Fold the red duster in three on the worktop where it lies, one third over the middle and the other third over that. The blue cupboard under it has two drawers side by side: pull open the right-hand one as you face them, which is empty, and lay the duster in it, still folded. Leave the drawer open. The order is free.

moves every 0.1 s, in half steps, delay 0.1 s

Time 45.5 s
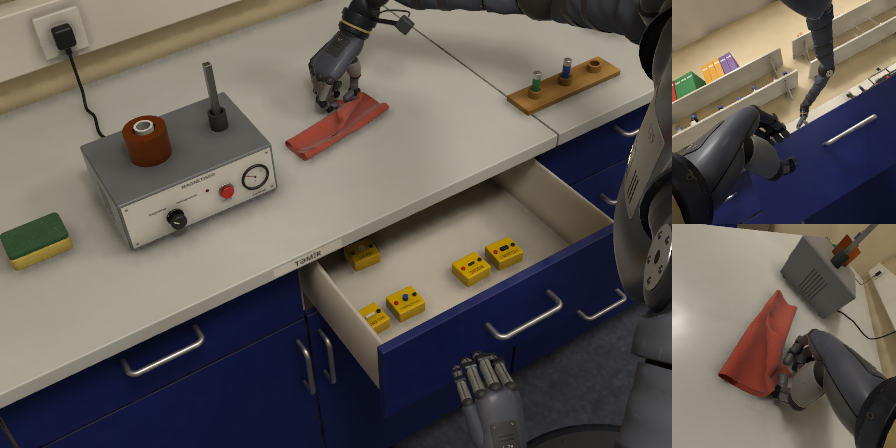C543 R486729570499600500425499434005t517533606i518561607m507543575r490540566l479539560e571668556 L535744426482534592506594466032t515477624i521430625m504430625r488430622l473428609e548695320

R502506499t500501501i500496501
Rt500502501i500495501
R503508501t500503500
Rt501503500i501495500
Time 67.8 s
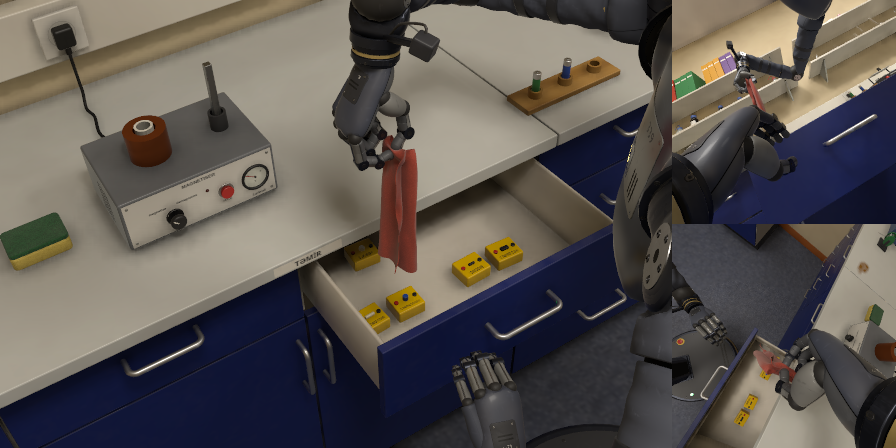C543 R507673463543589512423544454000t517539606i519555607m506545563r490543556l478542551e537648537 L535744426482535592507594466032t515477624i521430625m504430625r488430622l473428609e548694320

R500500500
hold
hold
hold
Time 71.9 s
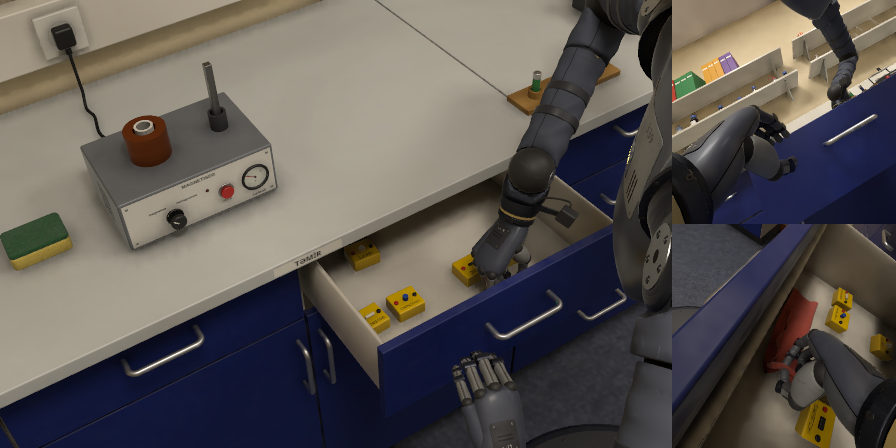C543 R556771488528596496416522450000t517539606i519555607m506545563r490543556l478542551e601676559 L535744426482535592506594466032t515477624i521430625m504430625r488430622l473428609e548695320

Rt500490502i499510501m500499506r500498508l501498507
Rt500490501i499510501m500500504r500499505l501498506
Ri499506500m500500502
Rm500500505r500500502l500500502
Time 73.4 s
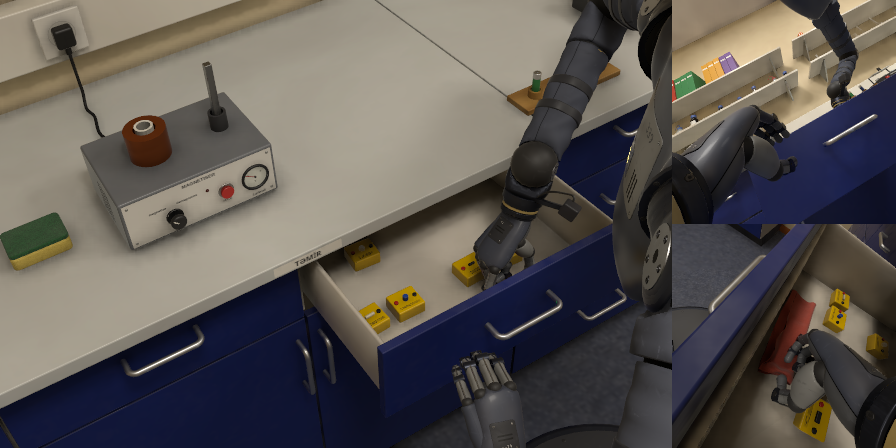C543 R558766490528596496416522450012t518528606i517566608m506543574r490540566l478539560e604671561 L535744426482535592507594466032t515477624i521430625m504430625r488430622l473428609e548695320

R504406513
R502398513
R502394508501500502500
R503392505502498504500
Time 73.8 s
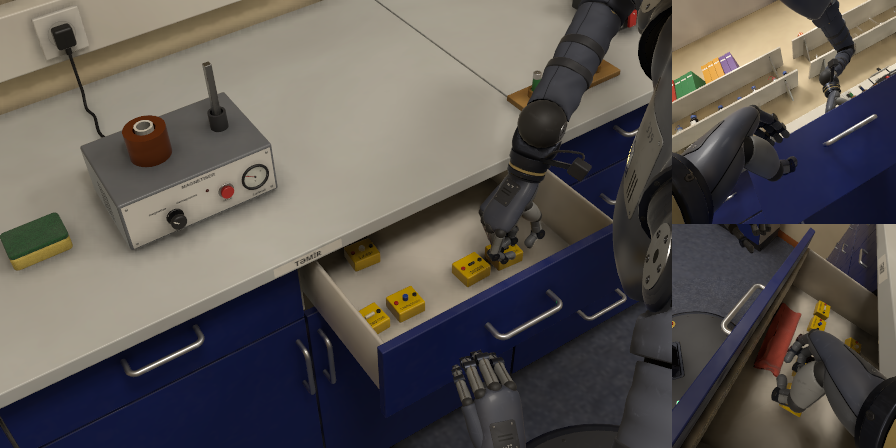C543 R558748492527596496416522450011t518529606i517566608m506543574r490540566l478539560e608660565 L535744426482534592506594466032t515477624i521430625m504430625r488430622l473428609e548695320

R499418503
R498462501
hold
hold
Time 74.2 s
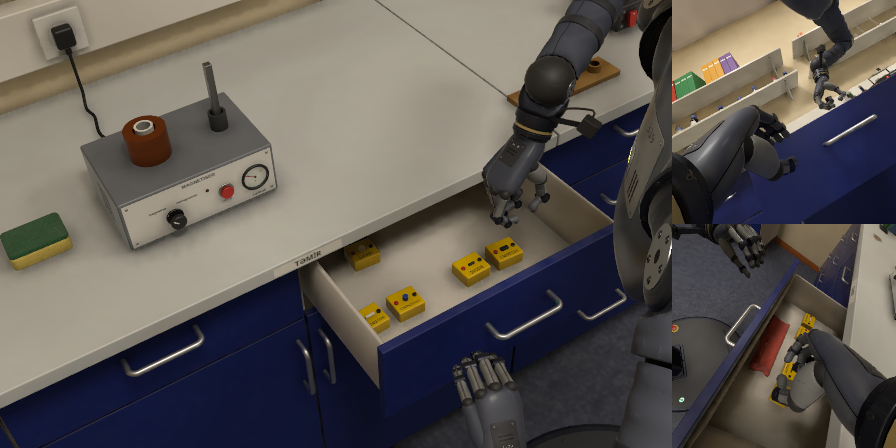C543 R558731493526597497416521450011t518529606i517566608m506543574r490540566l478539560e612651566 L535744426482534592506594466032t515477624i521430625m504430625r488430622l473428609e548695320

hold
hold
R485480505
R468460511
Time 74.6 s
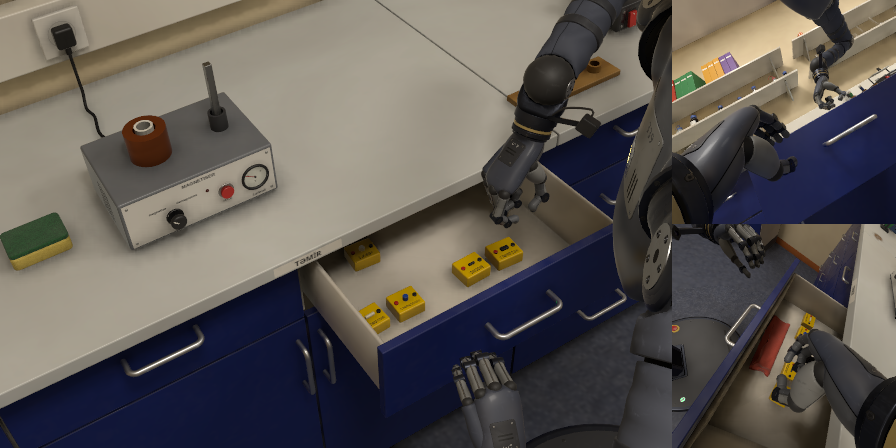C543 R558731493526596497416521450011t518529606i517566608m506543574r490540566l479539560e612650566 L535744426482535592506594466032t515477624i521430625m504430625r488430622l473428609e548695320

R455440518
R448430521
R443426521
R445428520
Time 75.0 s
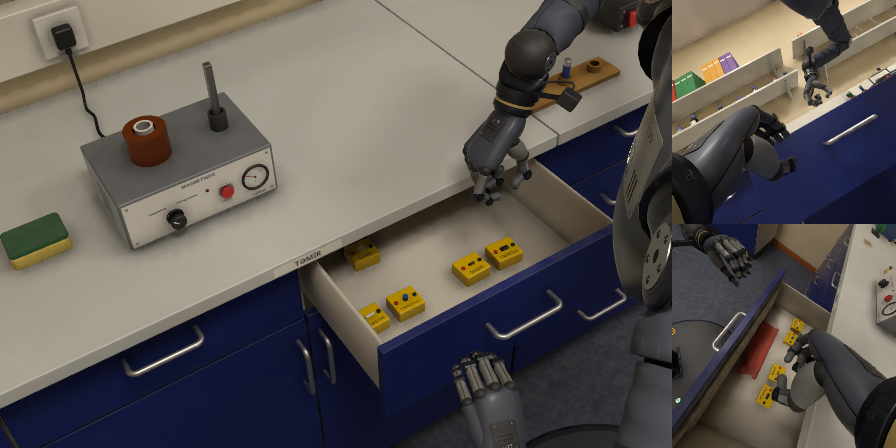C543 R548718497526597497416521450011t518529606i517566608m506543574r490540566l479539560e610648567 L535744426482535592506594466032t515477624i521430625m504430625r488430622l473428609e548695320

R455442518
R468460511
R485478505
hold
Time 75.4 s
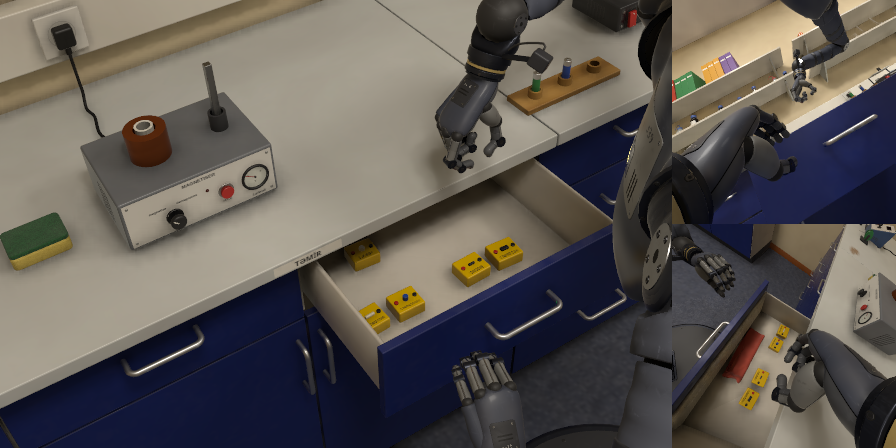C543 R539707500526597497416521450011t518529606i517566608m506543574r490540566l479539560e607648567 L535744426482535592507594466032t515477624i521430625m504430625r488430622l473428609e548695320

R500500500
hold
hold
hold
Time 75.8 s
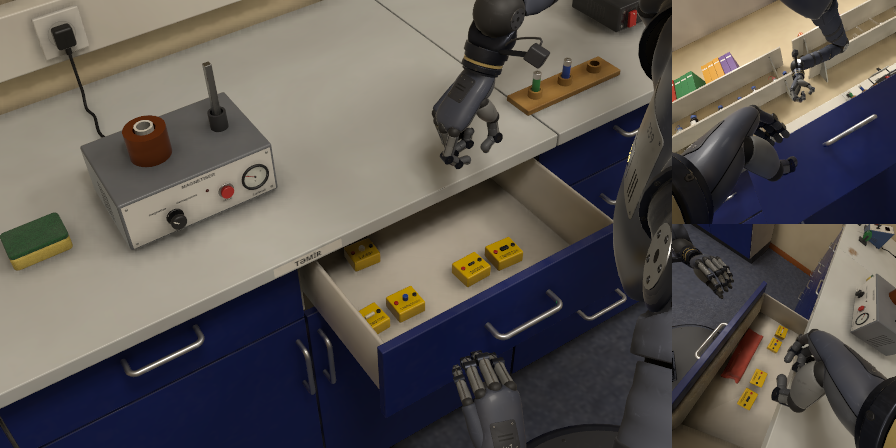C543 R539706500526596497416521450011t518529606i517566608m506543574r490540566l479539560e607648567 L535744426482535592506594466032t515477624i521430625m504430625r488430622l473428609e548695320

hold
hold
hold
hold
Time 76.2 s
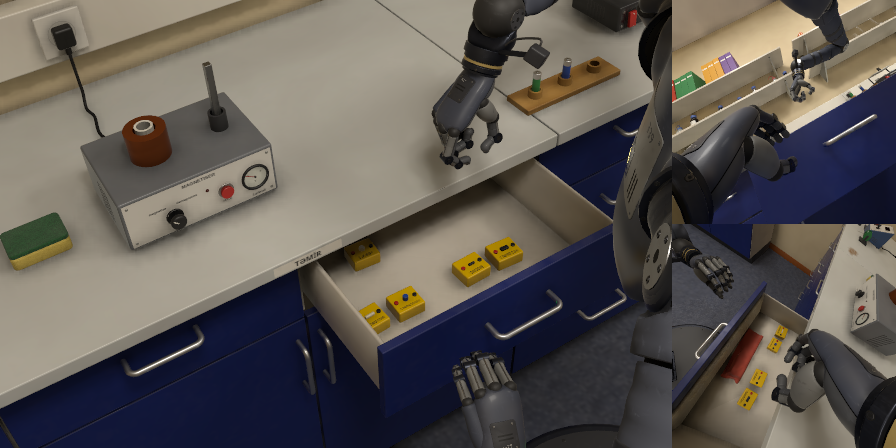C543 R539706500526596497416521450011t518529606i517566608m506543574r490540566l479539560e607648567 L535744426482535592506594466032t515477624i521430625m504430625r488430622l473428609e548695320

done
